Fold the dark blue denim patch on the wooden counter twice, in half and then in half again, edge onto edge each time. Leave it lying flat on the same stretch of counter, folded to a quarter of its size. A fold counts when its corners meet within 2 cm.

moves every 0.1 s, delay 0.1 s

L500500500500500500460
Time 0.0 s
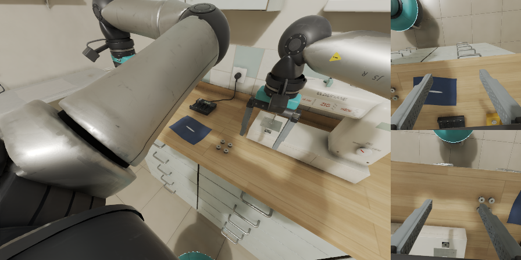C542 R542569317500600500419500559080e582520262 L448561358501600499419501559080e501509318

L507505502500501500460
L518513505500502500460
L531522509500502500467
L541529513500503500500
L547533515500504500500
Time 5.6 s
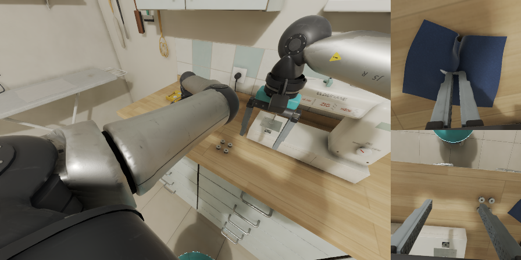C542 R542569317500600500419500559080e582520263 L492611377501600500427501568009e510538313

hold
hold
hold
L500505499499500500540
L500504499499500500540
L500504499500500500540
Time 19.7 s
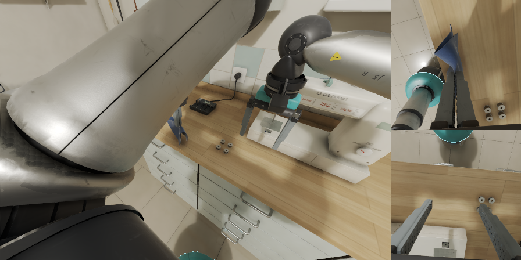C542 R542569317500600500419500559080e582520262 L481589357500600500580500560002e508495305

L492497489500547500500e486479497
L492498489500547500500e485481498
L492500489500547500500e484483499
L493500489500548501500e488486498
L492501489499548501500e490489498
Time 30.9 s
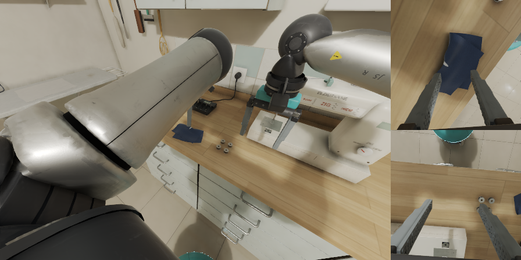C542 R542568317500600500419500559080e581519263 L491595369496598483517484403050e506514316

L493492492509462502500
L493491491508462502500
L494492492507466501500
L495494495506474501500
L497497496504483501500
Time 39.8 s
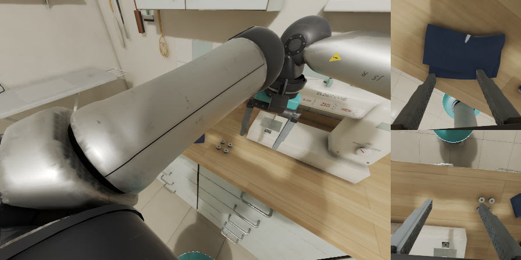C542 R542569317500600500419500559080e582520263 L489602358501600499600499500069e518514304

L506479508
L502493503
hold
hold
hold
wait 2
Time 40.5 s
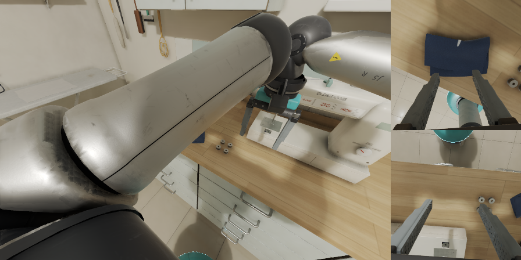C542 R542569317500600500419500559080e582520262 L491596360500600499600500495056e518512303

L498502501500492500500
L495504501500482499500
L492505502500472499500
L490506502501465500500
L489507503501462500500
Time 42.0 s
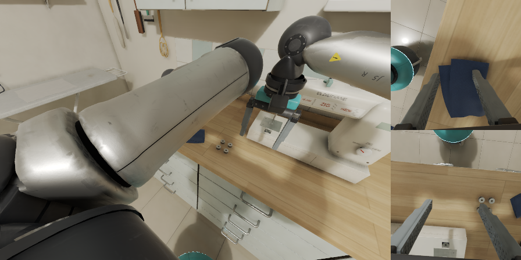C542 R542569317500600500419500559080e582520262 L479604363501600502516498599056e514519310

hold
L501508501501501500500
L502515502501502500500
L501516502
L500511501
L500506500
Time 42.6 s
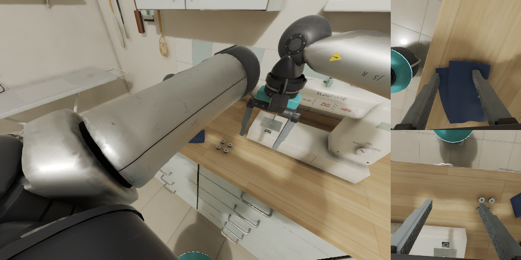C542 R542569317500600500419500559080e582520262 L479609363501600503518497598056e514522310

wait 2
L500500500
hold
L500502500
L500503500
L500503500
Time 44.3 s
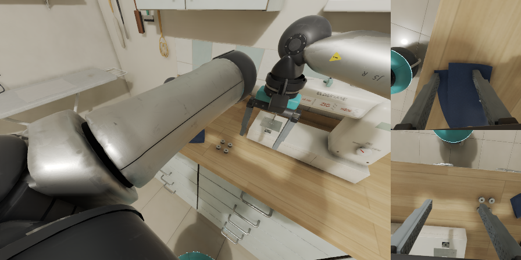C542 R542569317500600500419500559080e582520263 L479611363501600502518498598056e513523311

L499503494501500500490
hold
hold
hold
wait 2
L500503501499500500516
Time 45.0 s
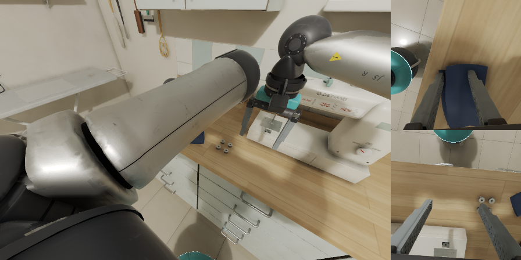C542 R542569317500600500419500559080e582520263 L479611362501600503518497598041e514522310

L501504504
L501504505499500500500
hold
hold
hold
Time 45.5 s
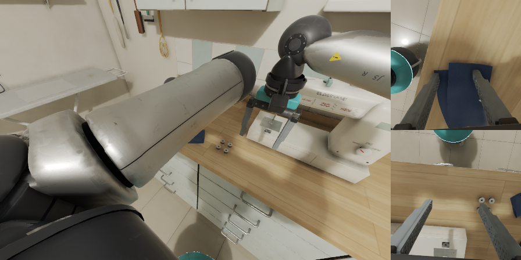C542 R542569317500600500419500559080e582520263 L479611363501600502518498598057e513523311

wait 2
L501493501
L502485502500502500519
L506484505500514501500
L509487508500528501500
L512489511499535500500
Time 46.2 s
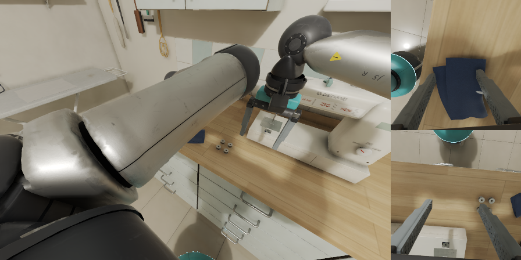C542 R542569317500600500419500559080e582520263 L481606365500600502532498595074e514521310

L512491510499536500500
L512492510500536501500
L513492510500536501500
L513491511499536500500
L512492511499536500500
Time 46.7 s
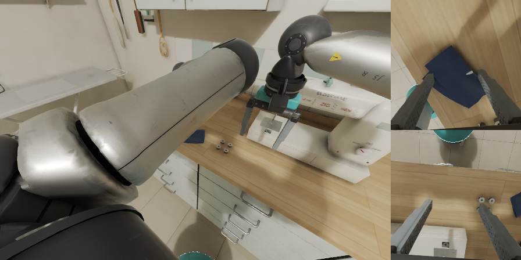C542 R542569317500600500419500559080e582520262 L488600371500600500588500548076e512519311

L512492511500536500500
L512492510500535500500e495494503
L510493508500528501500
L507495506500520501500
L504498503500511500500
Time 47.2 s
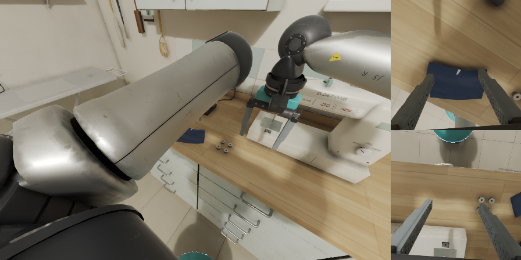C542 R542569317500600500419500559080e582520262 L494596376499600500600501493076e510517313

hold
hold
L500500500500500500500
L500501499500500500486
L500504493
L501507485
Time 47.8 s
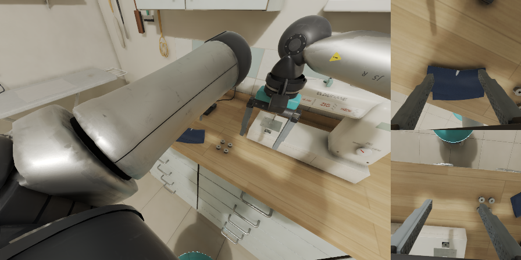C542 R542569317500600500419500559080e582520262 L494596376500600500600500490072e510517313

L502511477499500500500
L502514473
L501518474
L501521479
L500521488
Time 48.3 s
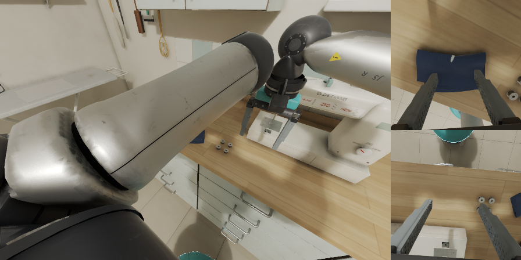C542 R542569317500600500419500559080e582520263 L495604363500600500600500490062e518517305

L500518495e498503503
L499510500
L500503501500500499500
hold
hold
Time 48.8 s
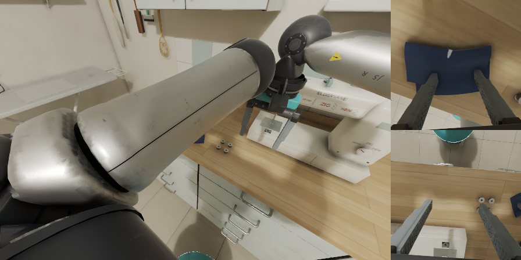C542 R542569317500600500419500559080e582520262 L495610361500600499600500490062e517518306

hold
L500501500
L500502500
hold
L500502500500502500500
L500503500500513500500
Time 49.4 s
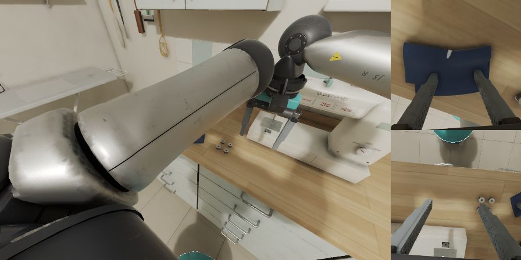C542 R542569317500600500419500559080e582520262 L495610361501600499599499490062e517518307

L500503500500526500500
L499502499499537500500
L499502499499543501500
L500502499500547500500
L500503499500548500500
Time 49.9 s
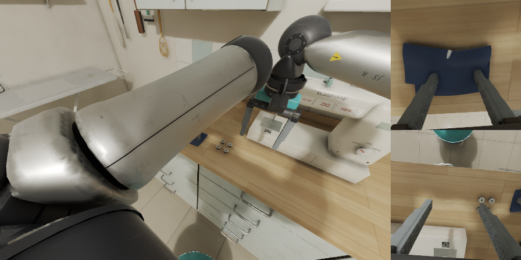C542 R542569317500600500419500559080e582520262 L495611361501600499572499430062e516517307

L499503499500549500500
L500502500500549500500
L500502500499549500500
L499502499499549500500
L500502499500548500500
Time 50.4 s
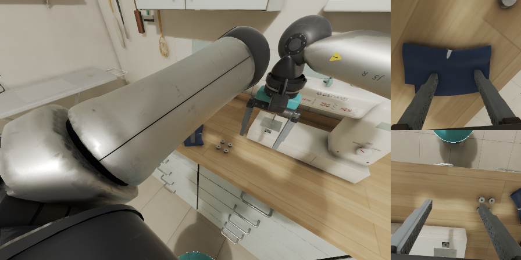C542 R542569317500600500419500559080e582520263 L495610362501600499491499400062e514514308

L500502499500548500500
L500502500500545500500
L499503500499537500500
L500503499499526500500
L500503499500513500500
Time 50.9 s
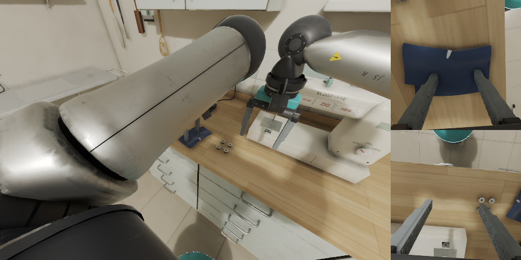C542 R542569317500600500419500559080e582520263 L495610362500600499431500428062e513512309

hold
hold
R499504501500506503462 L500493500499495500486
R497508502499514507500 L501485500499488500500
R496511503499521512500 L501483503500474500500
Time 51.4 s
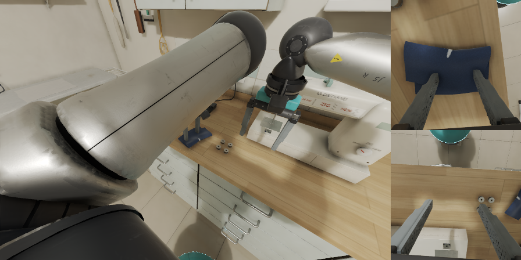C542 R542570317497600500423497564075e582520262 L495608361500600499430499429055e513511309

R496513504500526514500 L501487505501462500500
R496515504499528515500 L502492506500455500500
R495514504499528515500 L503495506500454500500
R495514505499528515500 L502496506500453500500
R495514506500529515500 L502495506501453500500
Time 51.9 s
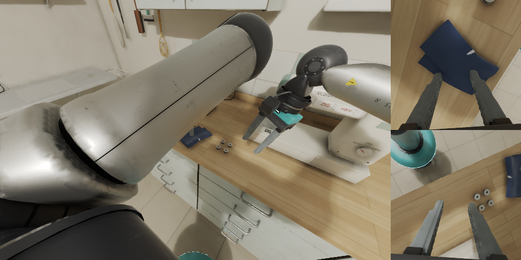C542 R539578320470595507470483594042e589531256 L496603364501600499505499400048e515512308

R496514506500528515500 L502495507501453500500
R496514506499528516500 L502496506500453500500
R496513506499528516500 L501497505497454501500
R497513506499528515500 L501498505494454501500
R497513507499529515500 L502499503492454501500
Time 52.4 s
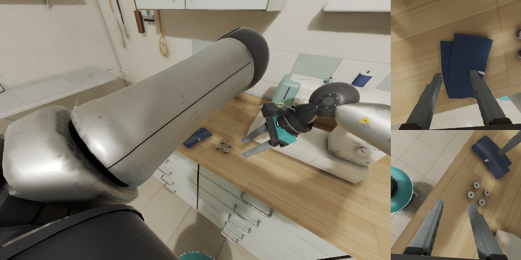C542 R537585324453584527526484595042e595542246 L497601367501600495579497438048e514517310

R497513507499529515500 L502500503491455501500
R498513507500528515500 L502500503490455500500
R497513509500527515500 L503500503489454500500
R490512515499521512500 L503500503489454500500
R483511522499513508500 L504500504489454501500
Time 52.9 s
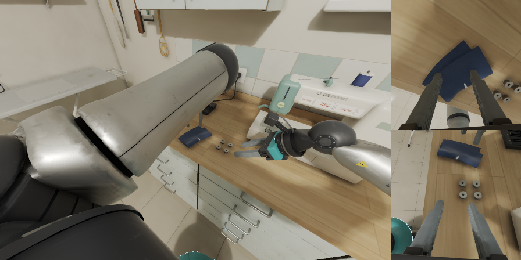C542 R535592329451572550570498571042e596552239 L498600369510597479598494519048e505522318

R475510530500506503500 L504500505490455501500
R470510535 L504500505490456501500
R468509537e469501537 L503500503492464500500
R469509536 L502500503494474500500
R475507529 L502500502497486500500
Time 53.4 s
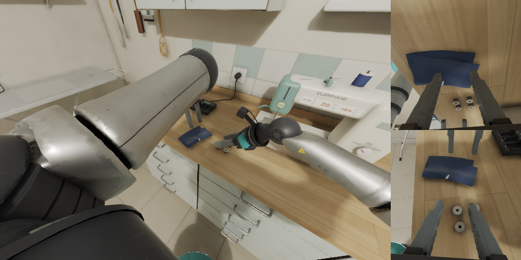C542 R521597345452570552574501567042e586555252 L500600371524594476566502575048e499524322

R482505521
R491503511
L500499500500500500500
hold
L500500500
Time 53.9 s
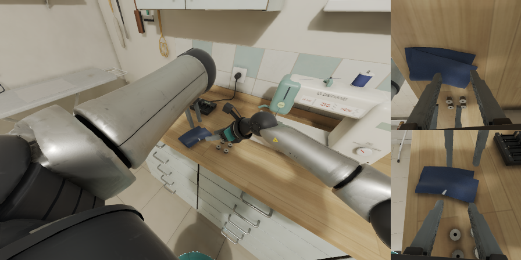C542 R515599352452570552574500567042e576555261 L500600371526594476559504581048e498524322

R500500500
hold
hold
L500501499
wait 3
L503506501500496500500
L505513502500493500500
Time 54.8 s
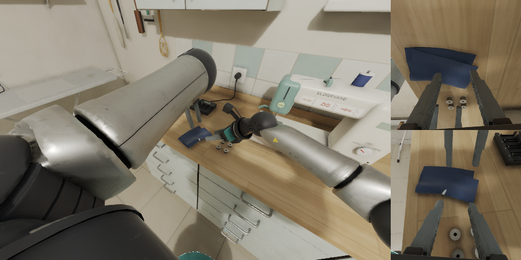C542 R515599352452570552574500567042e576555261 L500601371526594476559504581048e498524322

L504517501
L501517500
L500514500
L500509501
hold
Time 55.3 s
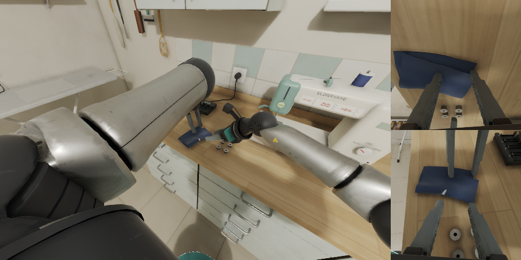C542 R515599352452570552574500567042e576555261 L502608371528593478554504584048e497529323

hold
hold
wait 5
L500502500
L500503500
L499504500
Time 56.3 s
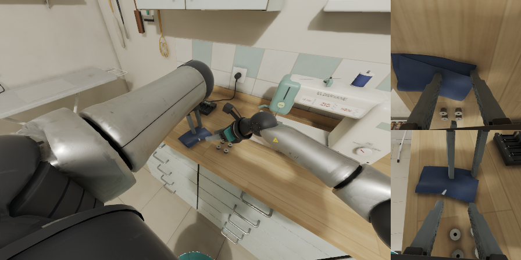C542 R515599353452570552574500567042e576555261 L502610372528594478554504584048e497530323

hold
hold
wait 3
L499504500500499500500
L498504499500504500511
L494504498500512500500
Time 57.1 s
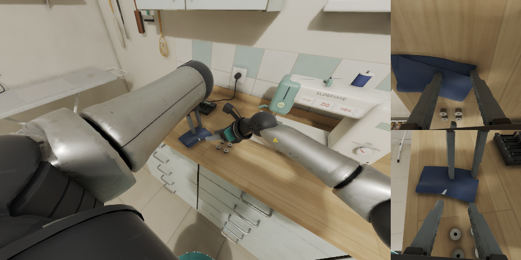C542 R515599353452570552574500567042e576555261 L502610372529593479554503584048e497530323

L493504498500513500500
L496504498500507501500
hold
hold
hold
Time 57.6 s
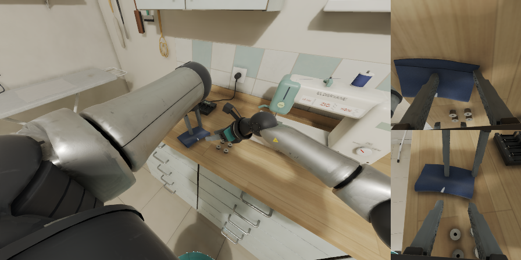C542 R515599353452570552574500567042e576555261 L500610371526594476565502576059e496531323

hold
hold
L498504498499500501504
hold
L498504498
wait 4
R493504509500502500500
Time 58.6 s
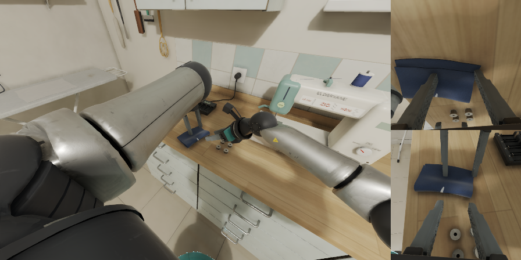C542 R515599353452570552574500567042e576555261 L500610371526594476566502576063e496530323

R486509517500504500500
R482511519500505500500
R485510517500505500500
R491506511
R497502505
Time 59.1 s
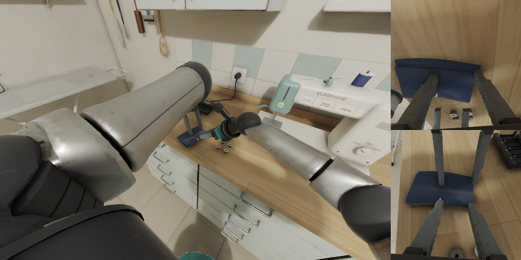C542 R508603360455570555578501563042e566556266 L500610371526594476565502576063e496530323

hold
hold
R497504503501498500500
R495509505501496500500
R495510505
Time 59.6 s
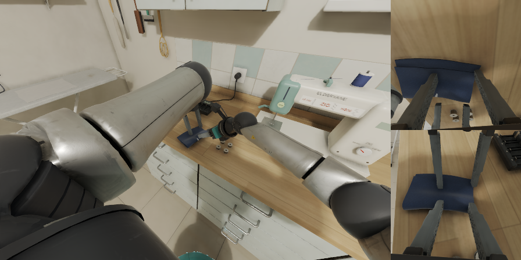C542 R507604361455570555577500564042e563557267 L500610371526594476565502576063e496530323

R498509503
R500506501
R500503501
R500501501
hold
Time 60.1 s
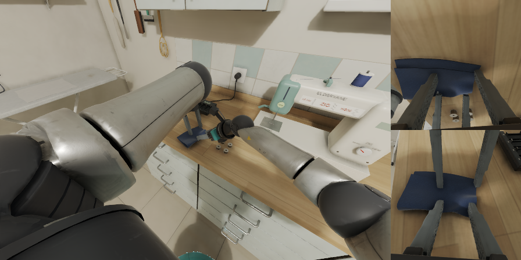C542 R506607362454570555576500565042e561558268 L500610371526594476566502576063e496530323

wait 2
R500502500
R500504500
R500505500
R500506500
R500506500
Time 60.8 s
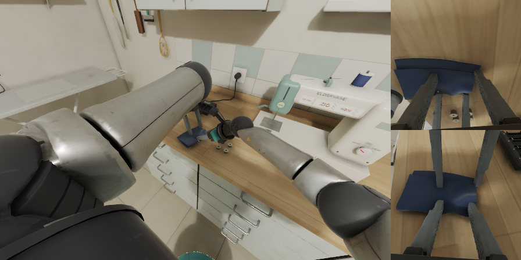C542 R506608362454570555576500565042e561558268 L500610371526594476565502576063e496530323

hold
hold
R500506500
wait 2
L499497500500500500497
L499492499499500501496
L499486499501503502500
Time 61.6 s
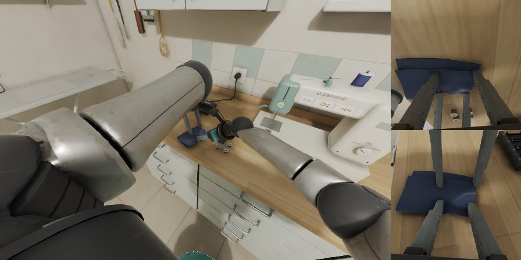C542 R506608363453569555576500565042e561559268 L499608371525594476565502576059e497529323

L498484498502507502503
L497484498504510503500
L497486499504511503500
L498489499503509503500
L498492499502506502500
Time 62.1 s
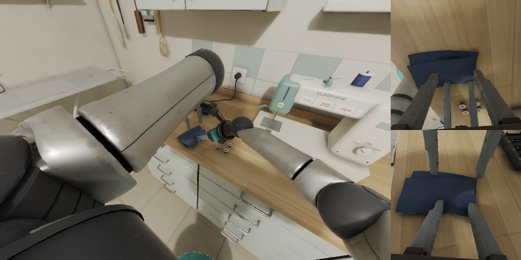C542 R506608363453569555576500565042e561559268 L498601370518596478576501565062e501524320

L499496499502504501500
L499499500
hold
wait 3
L500502501
hold
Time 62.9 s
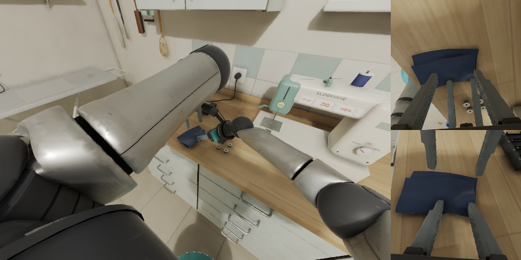C542 R506608363453569555576500565042e561559268 L498599369516597480579500562062e504522319

hold
hold
R501497500 L500500501
R504494501497500499490
R510490504498500499490
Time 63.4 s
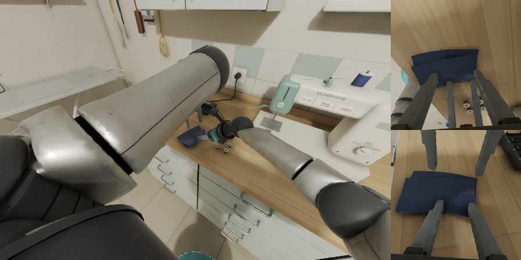C542 R506608362454570555576500565042e561558268 L498599370516597479579500562062e504523319

R514488506499500500490
R515492506500500500490
R512497505500500500479
R506500503
R502500501
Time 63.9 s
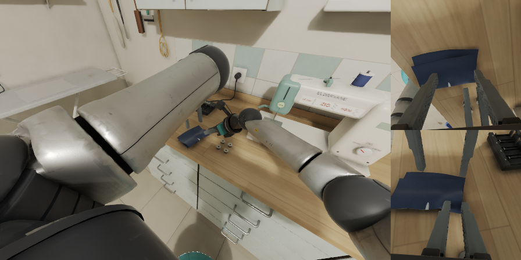C542 R512604365454571553576501565013e562555269 L498599370516597479579500562062e503523319

hold
hold
R498503502501500500500 L496502497498503499486
R497506503501501500500 L491505493496507497500
R497510502501501500500 L485507488494510494500
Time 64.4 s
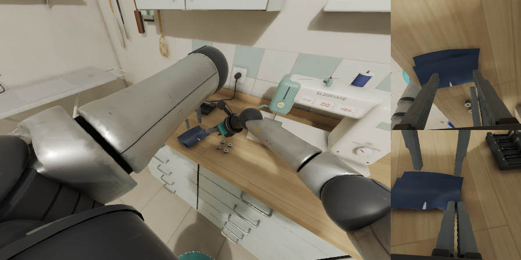C542 R512604366454571554576500565004e561555269 L497600369516596477581501559053e503523319

R498511501 L481508486492512493500
R499508500 L481510485492513493500
L483513487493512493500
L490515492496507496500
L496516497
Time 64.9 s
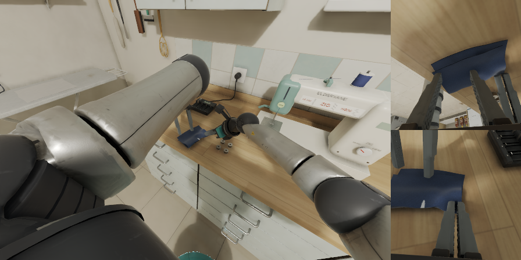C542 R512608366454570555577500564004e559557269 L487606362521590461591496541048e494529324

L500511500
L500504501500500500500
hold
hold
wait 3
L500499499
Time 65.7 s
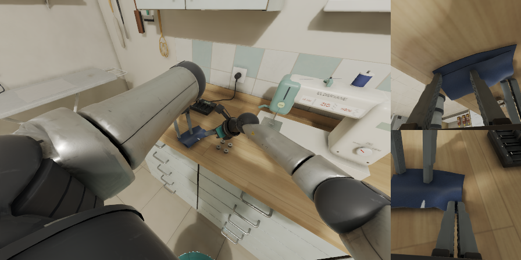C542 R512608366454570555577500564004e559557269 L487609362521590461591496540048e493531325

hold
L500500500
hold
hold
R500501500
R500503500
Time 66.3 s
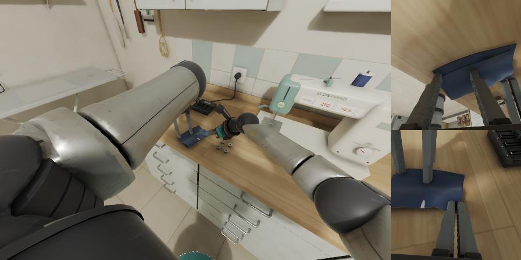C542 R512608366454570555577500564004e559557269 L487609362521590461591496540048e493530325

R500504500
R500505500
R500506500
hold
hold
hold
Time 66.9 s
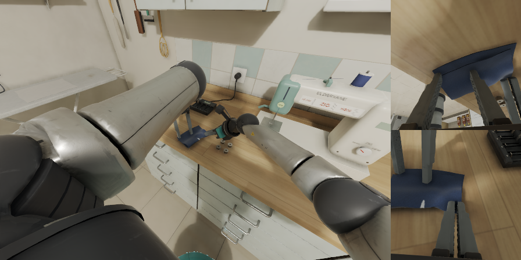C542 R512608366454569555577500564004e559557269 L487609362521590461591496540048e493531325

L500501501
L500502501
L500504500
L500504500
L500504500
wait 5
L500504501500497500504
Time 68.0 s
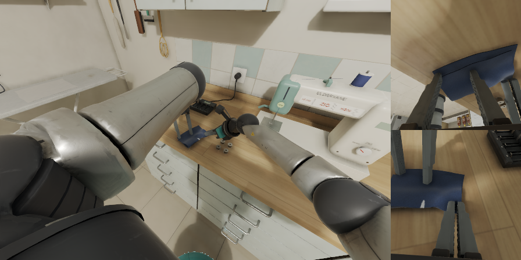C542 R511608366454569555577500564004e559558269 L487610362520590461591497540048e493531325

L501504503499491500500
L501504505499488500505
L501504505500488500500
L501504504501490501500
hold
